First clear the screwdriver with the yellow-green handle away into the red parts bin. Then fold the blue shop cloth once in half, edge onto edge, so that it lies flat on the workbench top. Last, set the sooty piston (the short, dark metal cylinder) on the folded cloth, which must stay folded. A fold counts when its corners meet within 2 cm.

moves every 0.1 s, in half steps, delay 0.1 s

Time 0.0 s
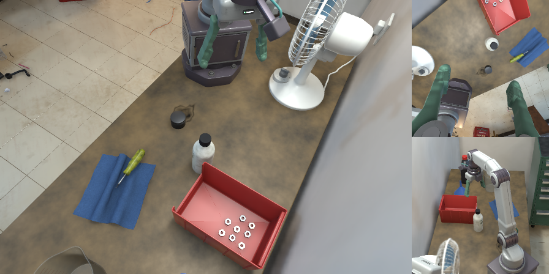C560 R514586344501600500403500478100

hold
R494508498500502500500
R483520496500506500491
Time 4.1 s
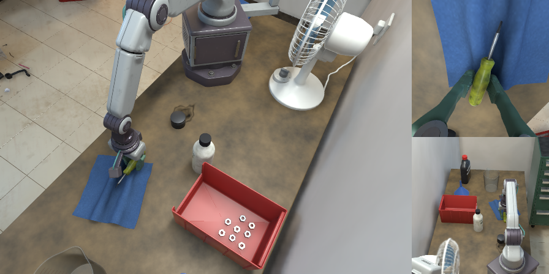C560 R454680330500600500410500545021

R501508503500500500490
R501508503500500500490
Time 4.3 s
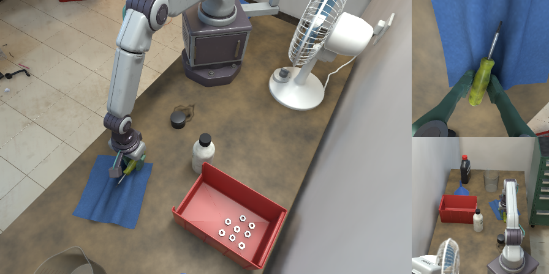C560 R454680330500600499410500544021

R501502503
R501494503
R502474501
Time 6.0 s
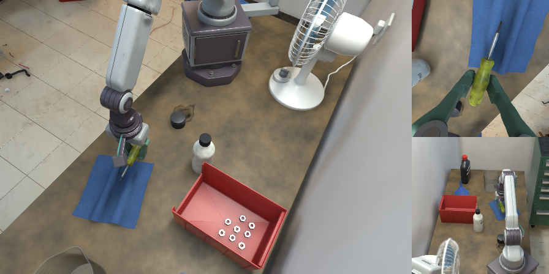C560 R461654326500600499403500525020

R585442448497432501500
R592460444497428501500
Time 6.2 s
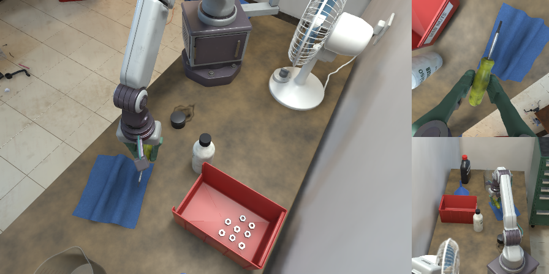C560 R470647321499600499400499501020

R598476438497426501500
R602490436499424502500
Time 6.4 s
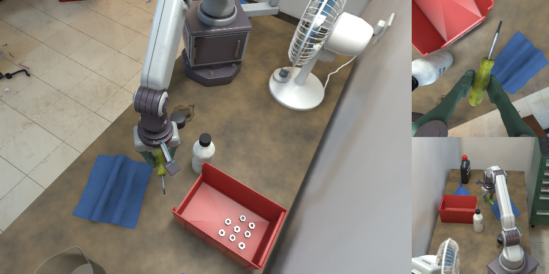C560 R478643316499600497402499480020

R602498436497424501500
R595510440497430501500
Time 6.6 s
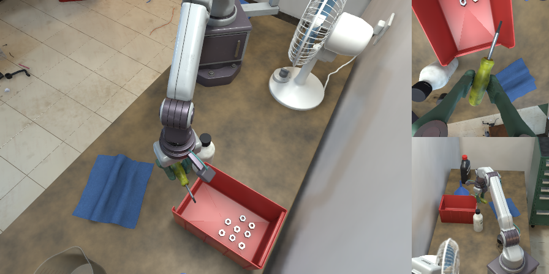C560 R492642307499600497415498447020

R583524447497440501500
R564542458497456501500
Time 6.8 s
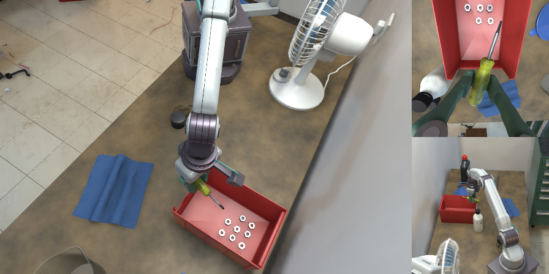C560 R502644301500600496431497427020

R543560468497470501500
R523578479497482501500
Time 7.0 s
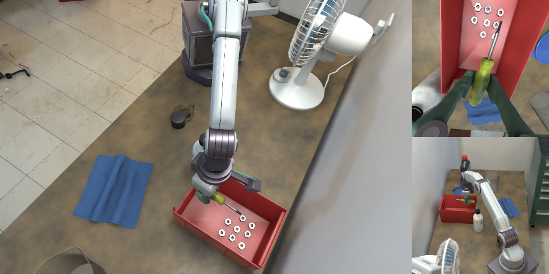C560 R508649297500600495443496418020

R508590488
R502592494
